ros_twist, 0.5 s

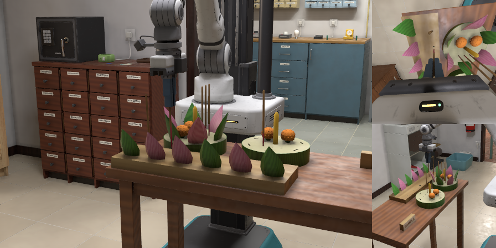R 601 106 163, -1 2 -100, -100 0 1, 4. Base. Camera 1652 672 388, -87 -43 -23, -44 90 -1

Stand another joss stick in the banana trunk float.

twist: {linear: {x: -0.052, y: 0.199, z: 0.072}, angular: {x: 0.00, y: 0.00, z: 0.02}}
gripper: {position: 0.000}
cmd_vel: {linear: {x: 0.000, y: 0.000}, angular: {z: 0.000}}
